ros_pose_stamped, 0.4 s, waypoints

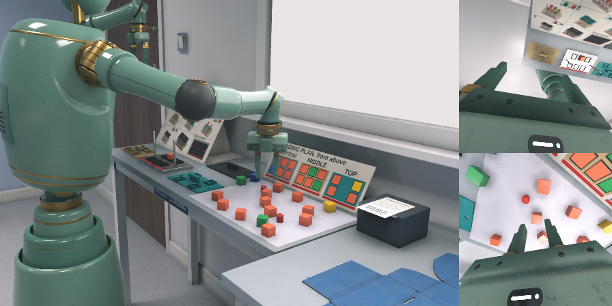R 474 -451 73, 0 1 -100, 70 -71 -1, 37. L 424 324 358, 0 0 -100, 0 -100 0, 110. Base. Camera -283 -1366 441, 55 80 -25, 83 -56 0
right_pose: {position: {x: 0.4735, y: -0.4506, z: 0.0730}, orientation: {x: -0.925, y: -0.381, z: -0.004, w: 0.004}}
right_gripper: {position: 0.0370}
left_pose: {position: {x: 0.4241, y: 0.3238, z: 0.3583}, orientation: {x: 1.000, y: 0.000, z: 0.000, w: 0.000}}
left_gripper: {position: 0.1100}
base: {forward: 0.0000, left: 0.0000, turn_left: 0.000}

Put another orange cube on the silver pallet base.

right_pose: {position: {x: 0.4717, y: -0.4546, z: 0.0676}, orientation: {x: -0.970, y: -0.244, z: -0.003, w: 0.006}}
base: {forward: 0.0001, left: 0.0002, turn_left: 0.000}
